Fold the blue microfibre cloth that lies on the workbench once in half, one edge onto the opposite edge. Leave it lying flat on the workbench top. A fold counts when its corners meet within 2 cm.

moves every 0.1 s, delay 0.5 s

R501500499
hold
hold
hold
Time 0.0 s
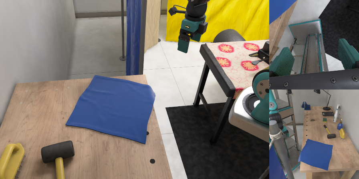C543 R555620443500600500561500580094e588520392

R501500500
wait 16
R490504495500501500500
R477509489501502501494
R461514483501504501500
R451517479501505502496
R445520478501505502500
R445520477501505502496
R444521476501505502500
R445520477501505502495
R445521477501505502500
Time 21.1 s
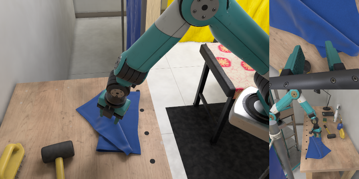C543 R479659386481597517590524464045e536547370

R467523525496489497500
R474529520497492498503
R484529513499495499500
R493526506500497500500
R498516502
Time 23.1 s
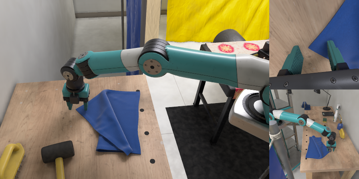C543 R445678413495600501600505501052e518600392

R502505500
R502506500
R502506499
R501500500
R502499499500500500497
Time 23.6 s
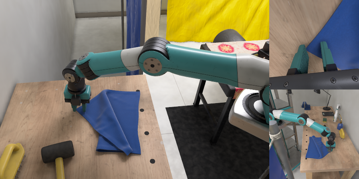C543 R446680412495600501600505501028e518599392

R502500499500500500490
R502501499500500500505
R501500500500500500509
hold
hold
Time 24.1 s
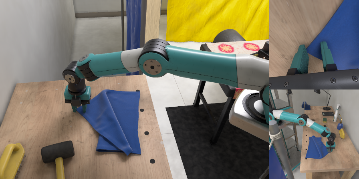C543 R446681412495600501600505501028e518600392

R502501499
R502502499500500501490
R504502499500500501490
R506502500500500500491
R506502500500500500491
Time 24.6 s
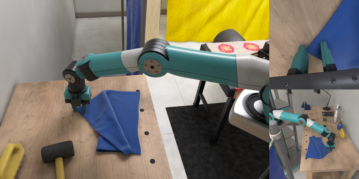C543 R446681412496600501600504501028e518600392

R504501500
R503501499500500500495
hold
hold
hold
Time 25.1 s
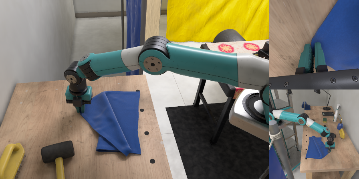C543 R447681412495600501600505501007e519598392

hold
hold
hold
R504493500500498501500
R507483501499496501500
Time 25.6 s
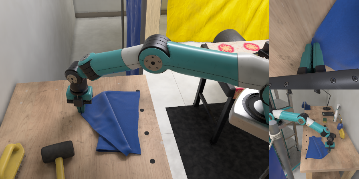C543 R448681412495600501600505501003e519597392

R511470503498494502500
R514462505497492503500
R519459506496490503500
R522460507496488504500
R525464507495487505500
